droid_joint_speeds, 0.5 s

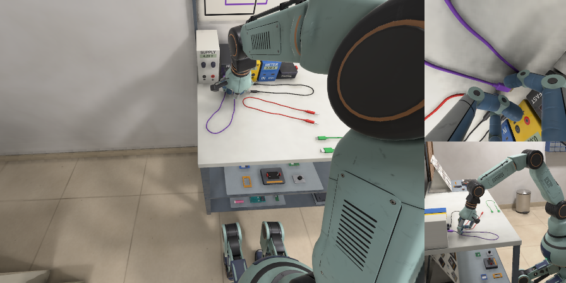R joints -11 16 90 -10 46 23, 573 84 2, 29 -3 -96, 95 -11 29, 32, tips 0 29 102, 19 12 132, -19 11 132. Torso joints 79. Base. Camera 74 205 451, 55 -4 -84, -7 -100 0

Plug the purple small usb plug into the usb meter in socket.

[0.00, 0.01, 0.00, 0.00, -0.01, 0.01, 0.77, 0.000, 0.000, 0.000, 0.000, 0.000, 0.000, 0.000, 0.000, 0.000, 0.000, 0.000, 0.000, 0.000]
